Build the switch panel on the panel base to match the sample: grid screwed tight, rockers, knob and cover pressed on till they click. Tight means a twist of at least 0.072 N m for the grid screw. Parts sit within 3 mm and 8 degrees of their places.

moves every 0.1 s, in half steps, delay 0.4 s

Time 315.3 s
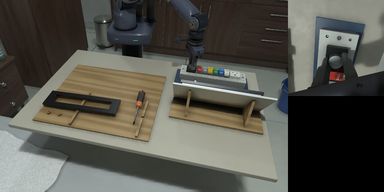C540 R560661496501600499482501598027e515565558

hold
hold
hold
R497502503
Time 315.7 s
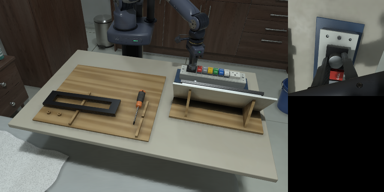C540 R560661496500600499482501598027e515565558

R497508503499500502515
R497506501499500502510
R497502501
hold
hold
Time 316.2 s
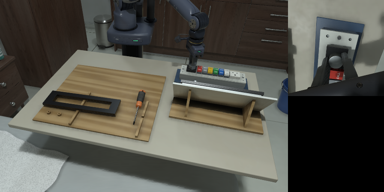C540 R560661496501600499482501598027e515564558

hold
R497464501500492500500
R488432497500482500540
R449434486497462501540
R411460475497442501540
